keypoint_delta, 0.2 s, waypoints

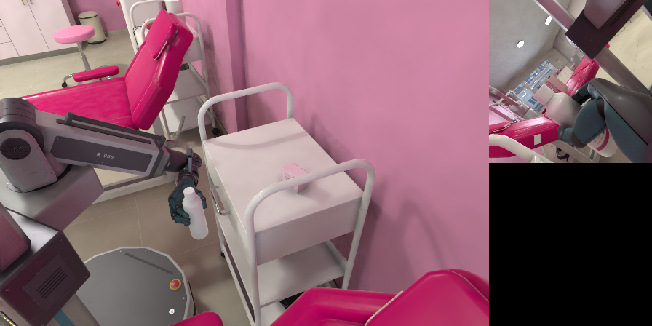R -185 672 620, 65 0 -76, -76 0 -65, 43, tips 15 18 122, 21 76 123, 4 76 122, -13 76 119, -28 76 107. Camera 1453, -4 63 77, 100 7 0

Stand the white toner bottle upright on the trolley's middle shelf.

R500517500489500491512500510t501521495i500487498m500496499r500497500l500499500
